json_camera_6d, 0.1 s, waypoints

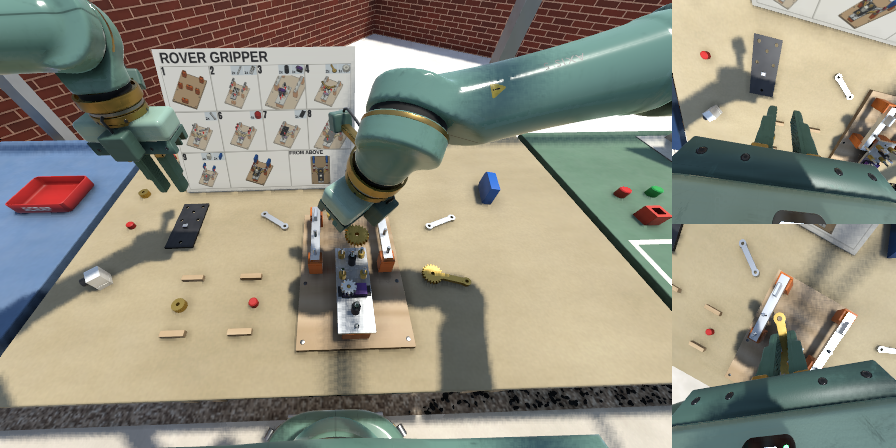R 13 -7 400, -23 38 89, 73 -54 42, 11. L -280 -69 412, 0 63 78, 100 -3 2, 21. Base. Camera 430, 0 -62 -78
{"right": {"position": [0.013, -0.007, 0.400], "rotation": [-0.648, -0.746, 0.153, 0.726, -0.543, 0.422], "gripper": 0.011}, "left": {"position": [-0.280, -0.069, 0.412], "rotation": [-0.034, -0.780, 0.625, 0.999, -0.029, 0.019], "gripper": 0.021}, "base": [0.000, 0.000, 0.000]}

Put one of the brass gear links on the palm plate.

{"right": {"position": [-0.007, 0.025, 0.382], "rotation": [-0.699, -0.704, 0.121, 0.669, -0.585, 0.458], "gripper": 0.000}, "left": {"position": [-0.280, -0.069, 0.412], "rotation": [-0.034, -0.780, 0.625, 0.999, -0.029, 0.019], "gripper": 0.021}, "base": [0.000, 0.000, 0.000]}
